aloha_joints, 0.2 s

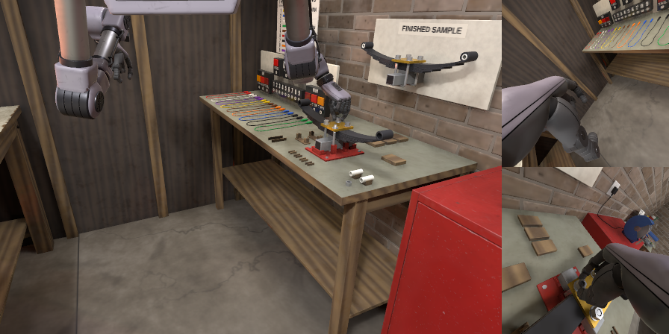R joints 31 12 50 -22 -99 119, 486 -486 988, 2 0 -100, -60 -80 -1, 4, tips 13 33 124, 22 61 126, 5 45 63, -12 43 56, -28 40 51. L joints 1 10 129 8 -92 6, 441 299 1143, 0 0 -100, -100 1 0, 38, tips 15 -10 115, 24 -82 117, 5 -43 74, -11 -40 66, -27 -38 59. Torso joints 758. Base. Camera -770 -140 1353, 91 -1 -41, -1 -100 -1
[0.013, 0.173, 2.256, 0.142, -1.613, 0.103, 0.39, 0.015, -0.010, 0.115, 0.024, -0.082, 0.117, 0.005, -0.043, 0.074, -0.011, -0.040, 0.066, -0.027, -0.038, 0.059, 0.538, 0.206, 0.869, -0.384, -1.728, 2.085, 0.05, 0.013, 0.033, 0.124, 0.022, 0.061, 0.126, 0.005, 0.045, 0.063, -0.012, 0.043, 0.056, -0.028, 0.040, 0.051, 0.758, 0.000, 0.000, 0.000]

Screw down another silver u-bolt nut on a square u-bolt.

[0.013, 0.175, 2.256, 0.144, -1.614, 0.105, 0.39, 0.016, -0.010, 0.115, 0.024, -0.082, 0.117, 0.005, -0.043, 0.074, -0.011, -0.040, 0.066, -0.027, -0.038, 0.059, 0.390, 0.213, 1.091, -0.429, -1.601, 1.761, 0.06, 0.013, 0.031, 0.124, 0.022, 0.061, 0.125, 0.005, 0.045, 0.063, -0.012, 0.042, 0.057, -0.027, 0.040, 0.051, 0.758, 0.000, 0.000, 0.000]
